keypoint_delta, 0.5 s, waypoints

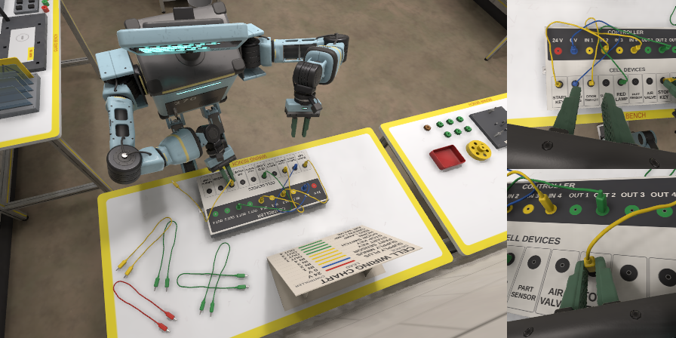R -27 977 458, 42 70 -57, -81 0 -59, 12. L 214 774 556, 3 90 -43, -100 0 -7, 28. Base. Camera 1056, 6 88 46, 100 -7 0

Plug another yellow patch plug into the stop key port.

R500516499491500495509500509 L501500501 B500500500
